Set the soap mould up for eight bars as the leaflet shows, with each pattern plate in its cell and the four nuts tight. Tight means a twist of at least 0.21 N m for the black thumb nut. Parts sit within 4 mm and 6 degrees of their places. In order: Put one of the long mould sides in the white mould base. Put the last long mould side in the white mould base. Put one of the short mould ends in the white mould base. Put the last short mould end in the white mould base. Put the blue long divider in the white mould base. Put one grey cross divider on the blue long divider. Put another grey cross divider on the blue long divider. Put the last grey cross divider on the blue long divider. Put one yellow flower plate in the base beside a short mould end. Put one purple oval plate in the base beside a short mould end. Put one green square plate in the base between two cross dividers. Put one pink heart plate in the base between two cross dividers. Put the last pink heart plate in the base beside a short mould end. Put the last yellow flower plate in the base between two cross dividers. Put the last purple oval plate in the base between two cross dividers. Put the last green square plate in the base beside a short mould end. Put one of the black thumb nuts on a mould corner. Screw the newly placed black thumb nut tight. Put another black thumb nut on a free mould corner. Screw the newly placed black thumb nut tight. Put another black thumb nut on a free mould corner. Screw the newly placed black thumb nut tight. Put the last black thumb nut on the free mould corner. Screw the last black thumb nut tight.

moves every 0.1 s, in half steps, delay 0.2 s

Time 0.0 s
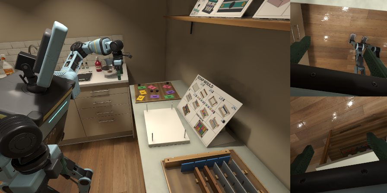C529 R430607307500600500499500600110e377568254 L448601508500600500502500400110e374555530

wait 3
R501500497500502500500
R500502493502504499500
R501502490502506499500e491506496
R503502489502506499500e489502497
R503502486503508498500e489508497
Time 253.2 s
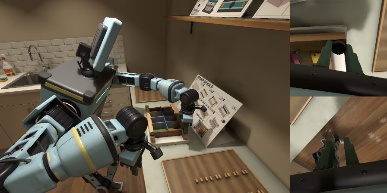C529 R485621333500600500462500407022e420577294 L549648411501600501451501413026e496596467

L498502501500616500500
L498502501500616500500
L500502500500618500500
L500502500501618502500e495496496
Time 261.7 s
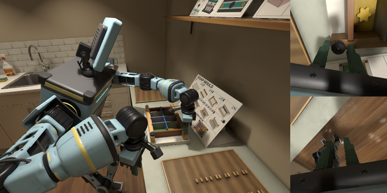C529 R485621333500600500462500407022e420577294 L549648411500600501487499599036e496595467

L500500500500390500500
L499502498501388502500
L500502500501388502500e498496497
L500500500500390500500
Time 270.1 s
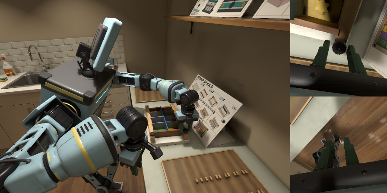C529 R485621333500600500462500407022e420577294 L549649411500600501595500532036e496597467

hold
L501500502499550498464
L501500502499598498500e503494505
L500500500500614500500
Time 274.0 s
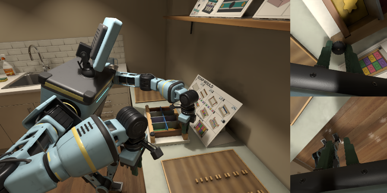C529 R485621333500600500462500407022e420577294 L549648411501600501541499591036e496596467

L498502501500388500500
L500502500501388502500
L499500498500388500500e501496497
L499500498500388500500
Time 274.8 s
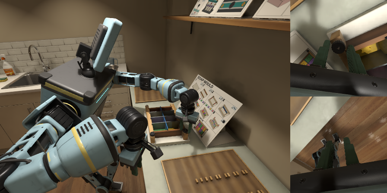C529 R485621333500600500462500407022e420577294 L549648411501600501407501536036e497596468

L500498500500384500500
L498502501501384502500
L500500500500382500500
L500500500500384500500e500496500
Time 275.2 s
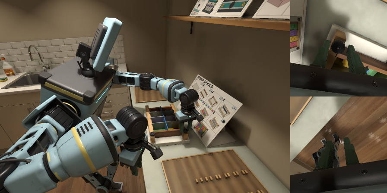C529 R485621333500600500462500407022e420577294 L549648411501600501413501450036e496596467

L501498502500384500500
L500498500500382500500
L499500498500382500500
L500502500500384500500e500498500
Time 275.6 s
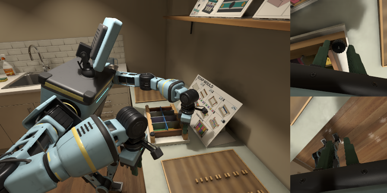C529 R485621333500600500462500407022e420577294 L549648411500600501484501401036e496596467

L500500500500384500500
L500498500500384500500
L500500500500382500500
L500500500500382500500e501498502
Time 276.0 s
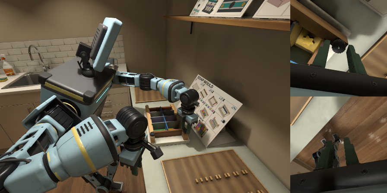C529 R485621333500600500462500407022e420577294 L549648411500600501566501425036e496596466

L500500500500384500500
L500500500500386500500
L500502500500388500500
L500500500500422500500
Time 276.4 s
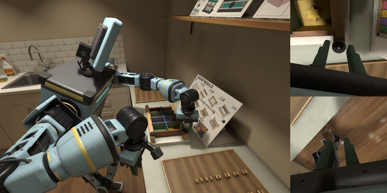C529 R485621333500600500462500407022e420577294 L549648411500600501600500504036e496596467

L500500500500468500500
L500500500500494500500
hold
hold
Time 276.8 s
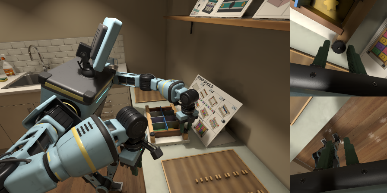C529 R485621333500600500462500407022e420577294 L549648411500600501592500538036e496597467

hold
hold
hold
L500502500
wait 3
L500500500502546499464e500492500
L500500500502592499500
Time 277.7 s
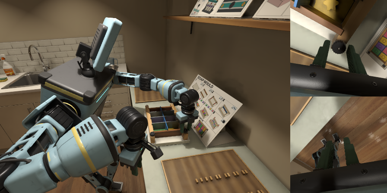C529 R485621333500600500462500407022e420577294 L549648411500600501592500538036e496597467

L500500500500610500500
L497500499498610501500
L497500499498612501500
L497500499500612500500e501494502
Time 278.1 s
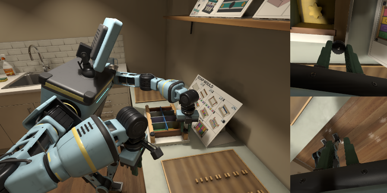C529 R485621333500600500462500407022e420577294 L549648411501600501593500464027e496597467

L497500499500610500500
L497500499500610500500
L497500499500612500500
L497500499501612502500
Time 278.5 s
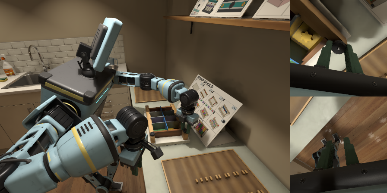C529 R485621333500600500462500407022e420577294 L549648411501600501545500411027e497596468

L497500499501610502500
L497500499500606500500e501494502
L497500499500586500500
L497500499501566502500
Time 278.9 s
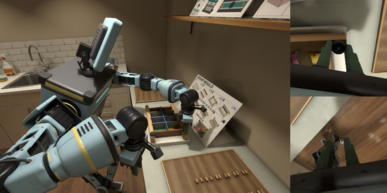C529 R485621333500600500462500407022e420577294 L549648411501600501455501411027e496596468

L497500499501556502500
L498500501500554500500
L498500501500554500500
L498500501500552500500
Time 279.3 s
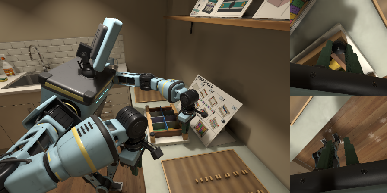C529 R485621333500600500462500407022e420577294 L549648411501600501420501440027e496596467

L498498501500552500500
L498498501500552500500
L500500500500500500500
hold
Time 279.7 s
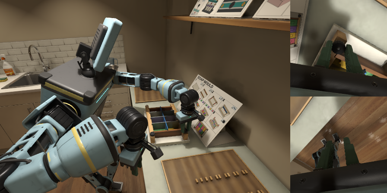C529 R485621333500600500462500407022e420577294 L549648411501600501404501471027e497597468

hold
hold
hold
L500500500500502500500
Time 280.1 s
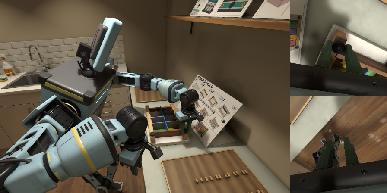C529 R485621333500600500462500407022e420577294 L549648411501600501406501467027e496597467

L500500500500522500500
L500500500500542500500
L500500500500532500500
hold
hold
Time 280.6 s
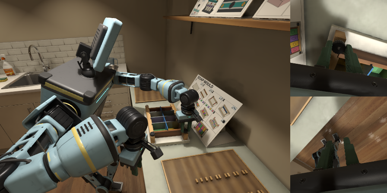C529 R485621333500600500462500407022e420577294 L549648411500600501401501486027e496597467

L500500500500508500500
L500500500500514500500
hold
L500500500500504500500
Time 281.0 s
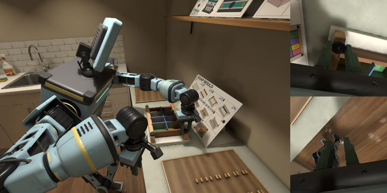C529 R485621333500600500462500407022e420577294 L549648411500600501400501491026e496597467

hold
hold
L500500500500508500500
L500500500500514500500
L500500500500512500500
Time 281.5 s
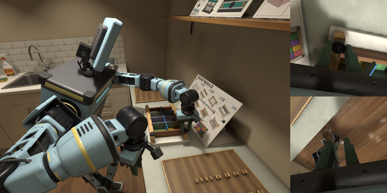C529 R485621333500600500462500407022e420577294 L549648411501600501400501493026e496597467

hold
hold
L500500500500502500515
L500500500500502500513
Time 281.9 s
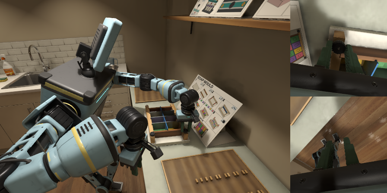C529 R485621333500600500462500407022e420577294 L549648411500600501400500499026e496597467

hold
hold
hold
hold
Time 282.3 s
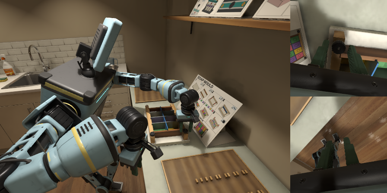C529 R485621333500600500462500407022e420577294 L549648411500600501400500500039e496597467

hold
L500498500
L500492500
L499470503
L496452509
L488460531e518476555
L478480556
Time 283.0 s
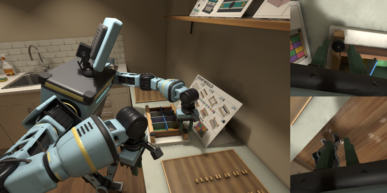C529 R485621333500600500462500407022e420577294 L549644412500600501400500500039e497594469

L476488571
L468494585
L460500600
L456502612e498508633
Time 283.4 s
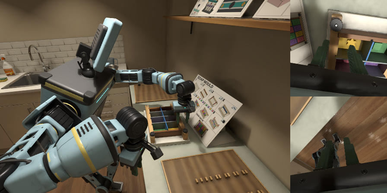C529 R485621333500600500462500407022e420577294 L544639424501600501400501500039e502593491

L455502617e484504634
L455502622e476506628
L454504620e465508623
L453504618e456506619
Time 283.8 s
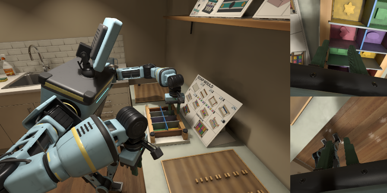C529 R485621333500600500462500407022e420577294 L535639448501600500400501500039e499595519

L453502618500500500500e445504616
L454504620e436506610
L456504619e430504600
L456504619e419502597
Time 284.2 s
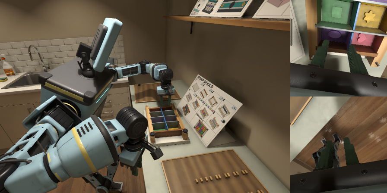C529 R485621333500600500462500407022e420577294 L524640474502600500400502500039e487596545

L455502617
L455502617
L455504617
L458502618
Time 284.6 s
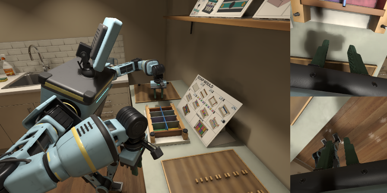C529 R485621333500600500462500407022e420577294 L513641503501600500400501500039e468596565

L457502616
L457502616
L457502616503498501500
L457502616
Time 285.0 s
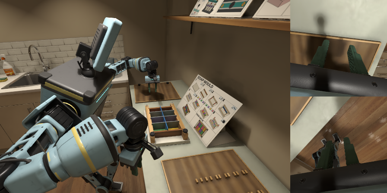C529 R485621333500600500462500407022e420577294 L504641525501600499400501500039e443595577

L457502616e398498518
L457502616
L457502616
L458502618
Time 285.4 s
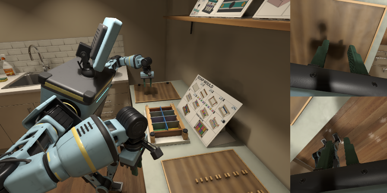C529 R485621333500600500462500407022e420577294 L494642551501600500400501499039e421594581

L457502616e436498495
L458506615e445504494
L458512615e456504494
L460528610
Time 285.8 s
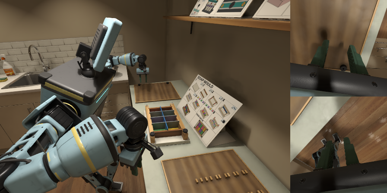C529 R485621333500600500462500407022e420577294 L484643577500600499400500499039e406594580

L463548600
L470550577
L480542552
L491526527
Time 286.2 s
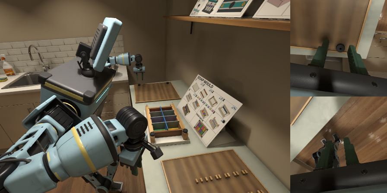C529 R485621333500600500462500407022e420577294 L475650600500600499400500499039e401594579

L498510508
L500502500501500502500
hold
L502500499
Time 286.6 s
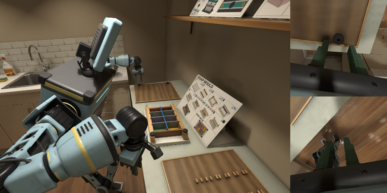C529 R485621333500600500462500407022e420577294 L473655605500600500400500499039e401594579

L502512499
L502528499
L500536500e503510501
L500536500
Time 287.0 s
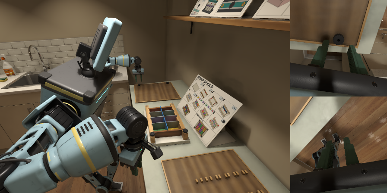C529 R485621333500600500462500407022e420577294 L473657605500600500400500499039e402594579

L501530502
L500524500
L500516500
hold
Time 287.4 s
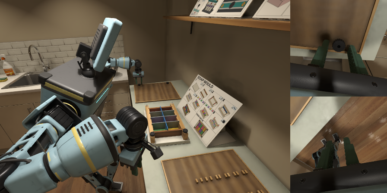C529 R485621333500600500462500407022e420577294 L473665605499600500400499499039e402595579

hold
L500500500500500500460
hold
hold
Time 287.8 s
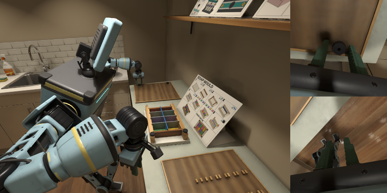C529 R485621333500600500462500407022e420577294 L473666605500600500400500499033e403595579

hold
hold
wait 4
L499490498
L500474496500498500500
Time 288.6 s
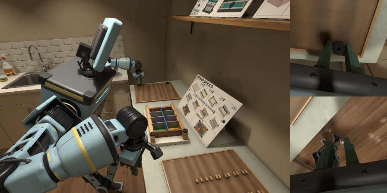C529 R485621333500600500462500407022e420577294 L473666605500600500400500499026e403595579

L502452485500492500500
L506430468500486500500
L510418444500472500500e489498497
L513416422500456500500e494500499
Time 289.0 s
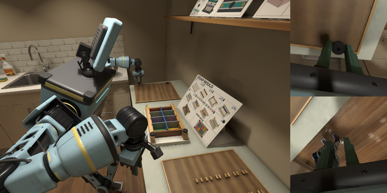C529 R485621333500600500462500407022e420577294 L474655601500600500400500493026e401594579

L515436406500442500500e503498501
L516462396497432499500e511500503
L515482392497428499500
L516494393497428499500
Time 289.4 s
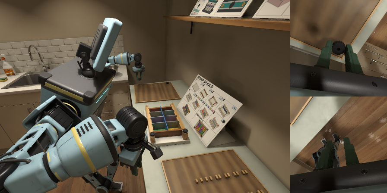C529 R485621333500600500462500407022e420577294 L477641582501600501412501453026e401594579

L518500395497430499500
L517500398497430499500
L517502398498430501500e554506507
L517502398498428501500e563508506
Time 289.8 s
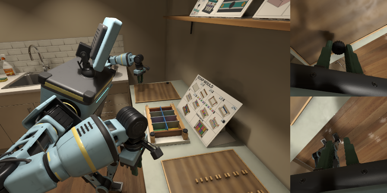C529 R485621333500600500462500407022e420577294 L482640556501600501454501411026e407592580

L517500398497428499500e568504503
L515500399497428499500e577506499
L515500399497430499500
L517498398499428498500
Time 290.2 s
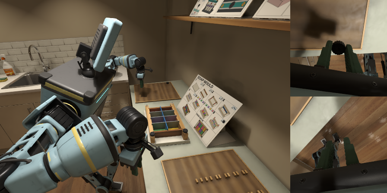C529 R485621333500600500462500407022e420577294 L485640537500600501500501400026e423594581

L515500399500428500500
L515500399498428501500
L516500401497428499500
L517500398497428499500
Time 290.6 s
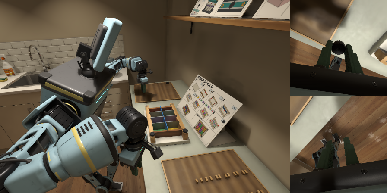C529 R485621333500600500462500407022e420577294 L489640514500600502551501414026e446595576

L518500395497426499500
L517500398500426500500e603498434
L516502401500428500500
L513510422499444498500
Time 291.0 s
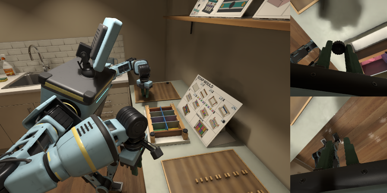C529 R485621333500600500462500407022e420577294 L493640492500600502589501454026e470597563

L507524454499466498500
L503524482497484499500
hold
L500502500
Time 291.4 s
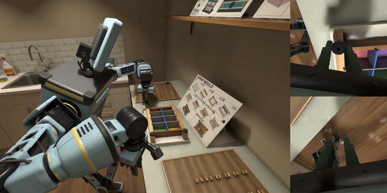C529 R485621333500600500462500407022e420577294 L495644480501600501598500481026e480598554

hold
hold
L500502500
L500506500
L500510500
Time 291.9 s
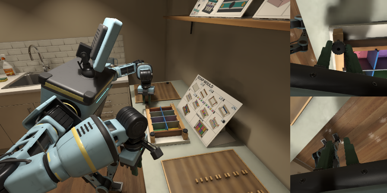C529 R485621333500600500462500407022e420577294 L495644480501600501598499482026e480598554

L500510500
L500510500
L500510500
L500512500
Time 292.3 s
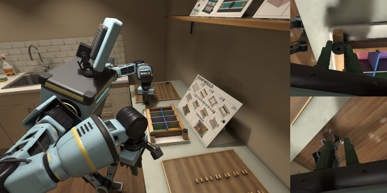C529 R485621333500600500462500407022e420577294 L495646480501600501598500481026e479599554

L500512500
L500508500
hold
L500502500
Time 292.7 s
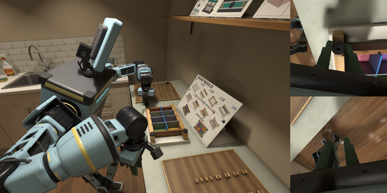C529 R485621333500600500462500407022e420577294 L495648480500600501598500481026e479601554

hold
hold
L500502500500550500500
L500502500500598500500
L500502500500614500500e501496497
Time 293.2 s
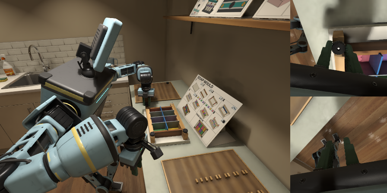C529 R485621333500600500462500407022e420577294 L495648480501600501594500467026e479601554

L500502500502618499500
L500502500502618499500
L500502500500616500500
L500502500500616500500e498496501
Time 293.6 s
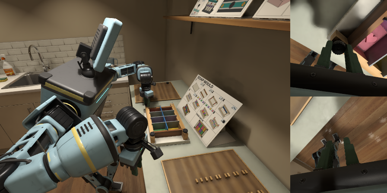C529 R485621333500600500462500407022e420577294 L495648480501600501525501403026e479601554

L500502500502616499500
L500502500502618499500
L500502500502616499500
L500502500502616499500e502498499
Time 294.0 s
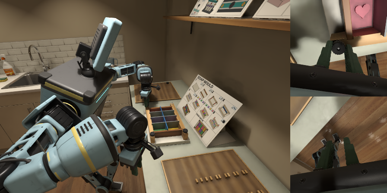C529 R485621333500600500462500407022e420577294 L495649480501600500450501414026e479601554

L501502502502616499500
L501502502502616499500
L501502502502616499500
L501502502502616499500e500496500
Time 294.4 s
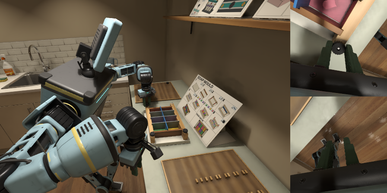C529 R485621333500600500462500407022e420577294 L495649480500600500401500484026e479601555

L501502502502616499500
L501502502502616499500
L501502502501616497500
L501502502499616498500e498496501
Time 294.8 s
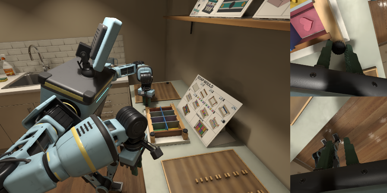C529 R485621333500600500462500407022e420577294 L495649480500600501425499566026e479601554

L501502502500616500500
L501502502500616500500
L501502502500618500500
L501502502500618500500e500498500
